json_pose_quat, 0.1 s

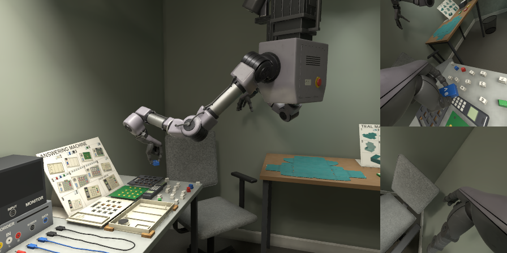R 592 -425 369, 0 0 -100, 100 0 0, 96, tips 15 -12 123, 26 105 124, 5 106 125, -16 106 122, -40 102 103. L 490 408 175, 0 0 -100, 1 100 0, 12, tips 15 -28 124, 22 -64 125, 5 -45 63, -12 -43 56, -28 -40 50. Base. Camera -667 1191 543, 74 -65 -14, -66 -75 -1
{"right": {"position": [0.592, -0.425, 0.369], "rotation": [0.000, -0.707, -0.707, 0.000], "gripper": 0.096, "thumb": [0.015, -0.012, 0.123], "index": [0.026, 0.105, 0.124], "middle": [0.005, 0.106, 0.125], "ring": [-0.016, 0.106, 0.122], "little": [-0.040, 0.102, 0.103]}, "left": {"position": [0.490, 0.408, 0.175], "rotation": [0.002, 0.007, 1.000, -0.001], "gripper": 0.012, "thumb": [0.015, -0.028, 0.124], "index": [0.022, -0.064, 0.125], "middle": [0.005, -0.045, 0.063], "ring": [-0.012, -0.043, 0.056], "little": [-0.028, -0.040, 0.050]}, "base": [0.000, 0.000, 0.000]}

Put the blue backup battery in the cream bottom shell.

{"right": {"position": [0.592, -0.425, 0.370]}, "left": {"rotation": [0.001, 0.006, 1.000, 0.000], "gripper": 0.000, "thumb": [0.017, -0.038, 0.122], "index": [0.021, -0.054, 0.122]}, "base": [0.000, 0.000, 0.002]}
